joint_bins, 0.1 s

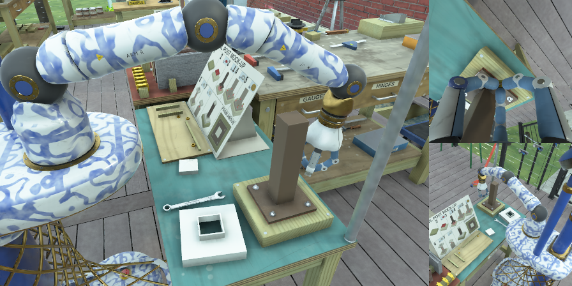R joints 12 70 -2 49 4 70 61, 637 -131 848, -14 5 -99, 24 -97 -9, 8, tips 0 -12 132, 10 6 132, -10 6 132. Torso joints 580. Base. Camera 224 -611 1349, 25 78 -57, 95 -31 -2

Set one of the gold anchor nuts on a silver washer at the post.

135 126 128 132 128 127 121 0 128 128 128 128 128 128 128 128 128 128 128 128 128
